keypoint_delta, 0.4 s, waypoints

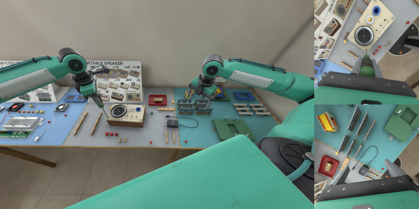R 222 423 397, 0 100 0, 64 0 -77, 110. L -292 384 358, 2 100 1, 40 1 -92, 29. Base. Head -20 49. Camera 608, 0 75 66, 100 0 0

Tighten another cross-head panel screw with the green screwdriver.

R500500500 L498503500474499520532500466 B500500500 E500500
